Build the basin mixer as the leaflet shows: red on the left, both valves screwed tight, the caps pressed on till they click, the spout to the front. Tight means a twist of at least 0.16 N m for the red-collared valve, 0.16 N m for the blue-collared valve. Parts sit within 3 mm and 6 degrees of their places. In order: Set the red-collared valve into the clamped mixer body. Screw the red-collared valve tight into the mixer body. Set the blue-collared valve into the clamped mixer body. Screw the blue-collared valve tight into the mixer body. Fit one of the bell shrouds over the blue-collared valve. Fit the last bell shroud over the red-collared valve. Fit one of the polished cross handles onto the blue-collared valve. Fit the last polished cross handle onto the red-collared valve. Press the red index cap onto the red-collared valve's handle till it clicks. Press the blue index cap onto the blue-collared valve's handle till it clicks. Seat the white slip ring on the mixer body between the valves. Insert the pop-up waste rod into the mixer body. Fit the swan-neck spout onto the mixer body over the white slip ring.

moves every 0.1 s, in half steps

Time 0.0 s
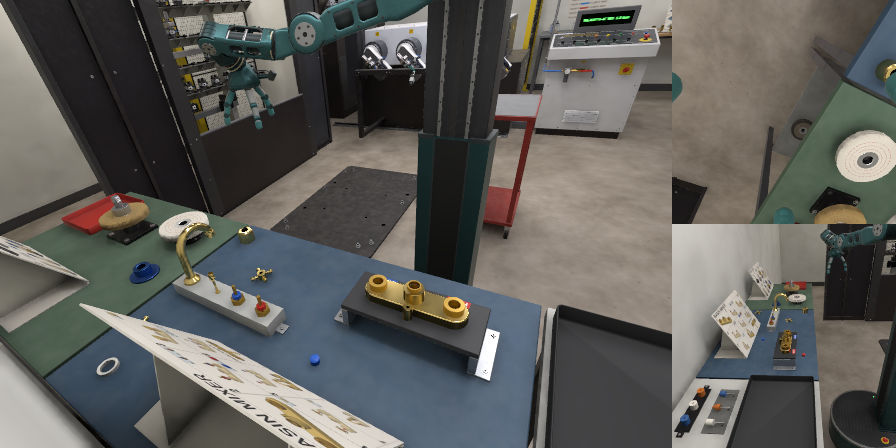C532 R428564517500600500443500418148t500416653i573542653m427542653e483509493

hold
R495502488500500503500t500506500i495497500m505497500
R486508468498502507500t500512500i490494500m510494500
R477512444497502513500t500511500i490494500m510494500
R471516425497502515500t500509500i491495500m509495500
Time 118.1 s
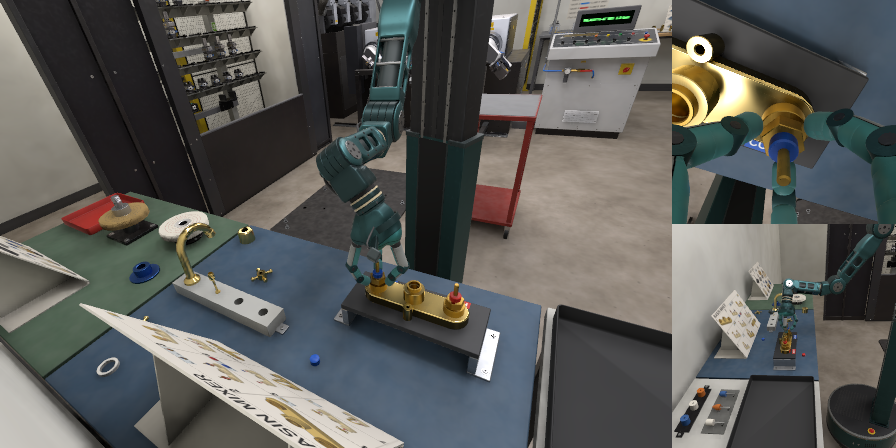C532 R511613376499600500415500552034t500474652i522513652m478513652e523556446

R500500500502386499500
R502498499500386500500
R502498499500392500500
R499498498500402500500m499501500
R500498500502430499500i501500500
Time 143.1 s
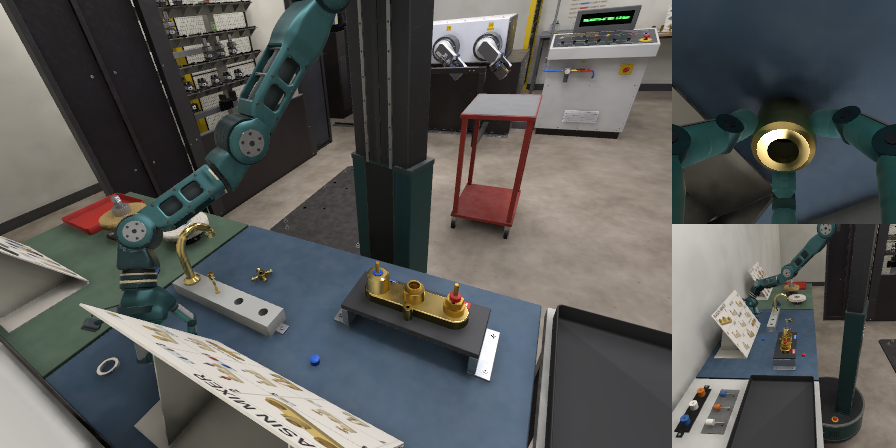C532 R404634357505600497509503600042t500470652i526515653m475515652e449549414

R500498500t500509497
R500490500
R501480504
R508472522500506500500
R518464543502512499500
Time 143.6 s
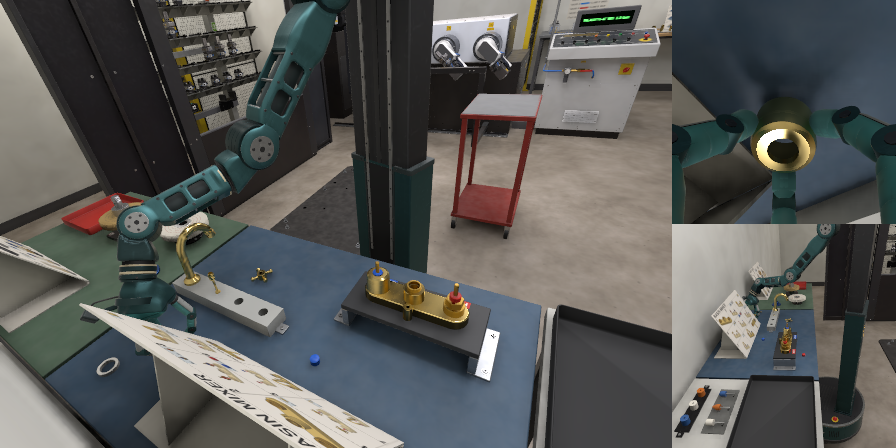C532 R405630360505600497512503599042t500470652i525515653m475515652e453553417

R536458556
R556452557
R575452549502494499500
R589454535502484499500
R598460517503476500500
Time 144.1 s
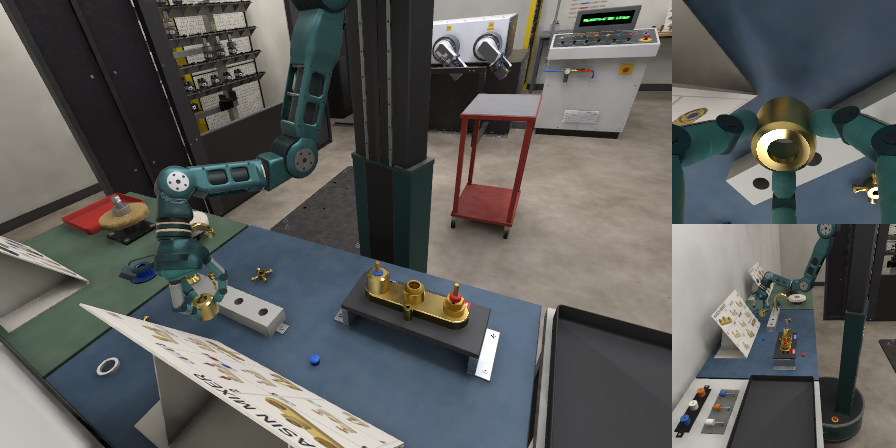C532 R423617372505600497507502600042t500470652i525515653m475515652e471567431

R602466506502472499500
R604470499502468499500
R604472494500466500500
R604474491499466498500
R605476488500466497500
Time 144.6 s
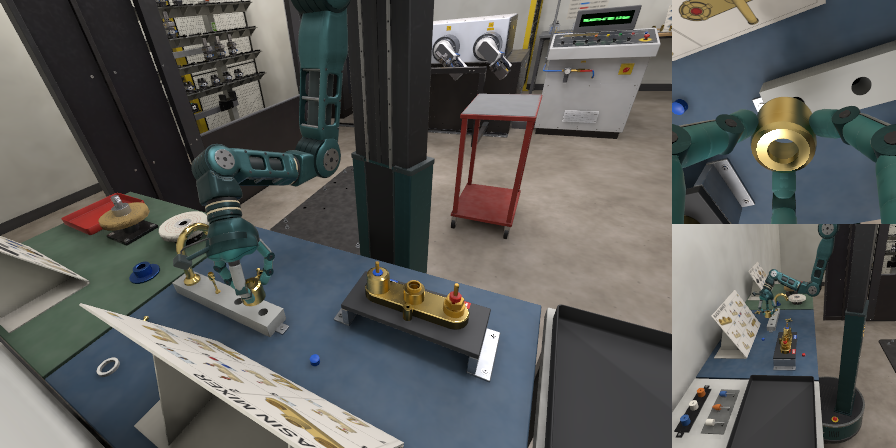C532 R450610372504600499479502598042t500470652i525515653m475515652e483571437

R605478485500466497500
R604480484499468498500
R604480484499468498500
R606480484499470498500
R606480484499472498500
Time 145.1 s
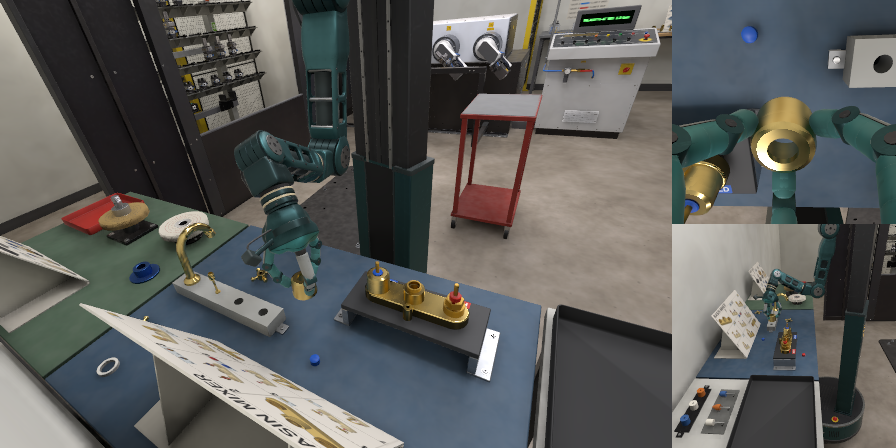C532 R478604367504600500452502587042t500470652i525515653m475515652e490572439

R604480484499474498500
R604478484499476498500
R604478484500478497500
R605478482500480497500
R605480485500484497500
